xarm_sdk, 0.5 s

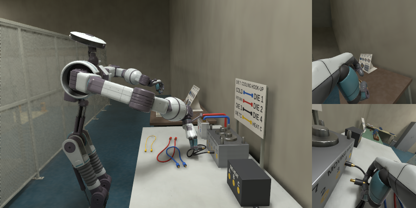R 737 -270 47, 21 -3 -98, -15 -99 0, 0, tips 23 44 133, 28 67 135, 9 56 78. L 558 526 312, 50 25 -83, -30 -84 -44, 9, tips 24 -37 133, 26 -79 135, 9 -54 93. Base. Camera 500 -1683 619, 0 98 -19, 100 0 -3
right.set_servo_cartesian([736.9, -269.7, 47.1, -179.8, -12.3, -8.5])
right.set_gripper_position(0)
right.move_thumb(22.8, 44.4, 132.9)
right.move_index(27.7, 67.4, 135.2)
right.move_middle(8.6, 56.2, 78.3)
left.set_servo_cartesian([558.3, 525.8, 312.0, -151.8, -20.4, -30.3])
left.set_gripper_position(62)
left.move_thumb(24.0, -37.4, 133.4)
left.move_index(26.1, -79.0, 135.3)
left.move_middle(8.7, -54.0, 92.6)
base.move(0.0, 0.0, 0.0)

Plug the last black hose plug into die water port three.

right.set_servo_cartesian([770.6, -272.0, 47.4, -179.9, -12.2, -11.9])
right.move_thumb(28.2, 69.3, 118.6)
right.move_index(32.7, 45.0, 119.9)
right.move_middle(8.7, 55.5, 78.9)
left.set_servo_cartesian([558.8, 525.9, 311.7, -151.8, -20.4, -30.3])
left.set_gripper_position(65)
left.move_thumb(23.9, -36.8, 133.7)
left.move_index(25.5, -79.2, 135.0)
left.move_middle(8.7, -54.1, 92.7)
